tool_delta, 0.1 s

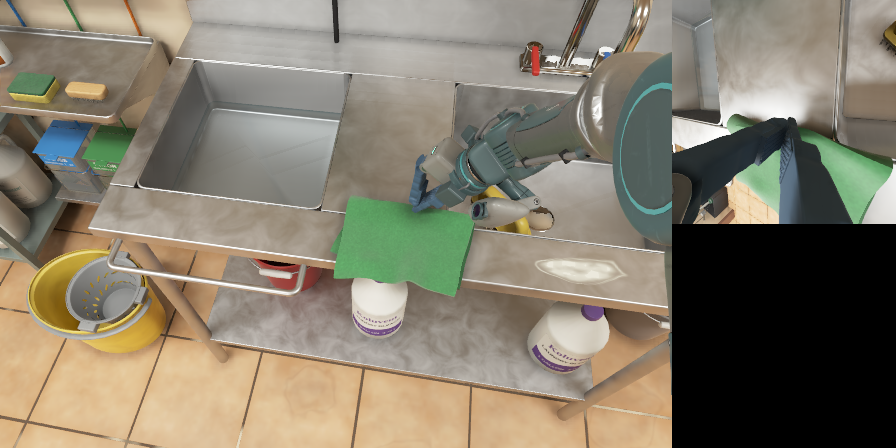R 111 713 490, -44 87 24, 75 50 -43, 0. Camera 1623, -4 85 53, 100 4 0

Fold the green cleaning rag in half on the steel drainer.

R505502507500500500501
